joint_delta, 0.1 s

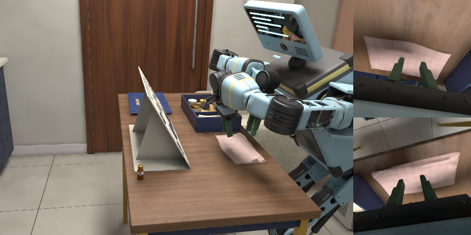R joints 137 -5 -87 108 -87 92 -67, 347 101 70, 20 0 -98, 0 100 0, 37. L joints 130 29 -87 104 -70 98 77, 441 101 70, -21 0 -98, 0 -100 0, 37. Torso joints 327. Base. Camera 877 1293 589, -18 -92 -35, -98 18 4

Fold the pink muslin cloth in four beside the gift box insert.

R497488496489494496500500 L497513499509498501496500 B500500500
